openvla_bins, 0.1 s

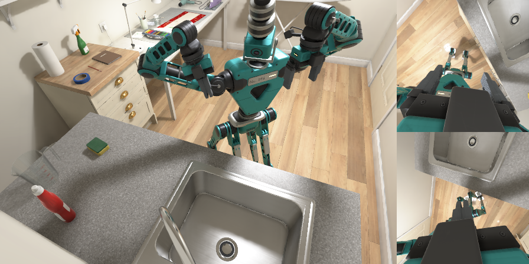R 34 -135 780, 36 77 53, -93 28 23, 4. L 349 -178 767, 7 68 73, -93 30 -19, 94. Camera 1752, -7 -68 -73

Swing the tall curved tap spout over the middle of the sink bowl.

120 142 124 124 142 130 1 128 128 128 128 128 128 255
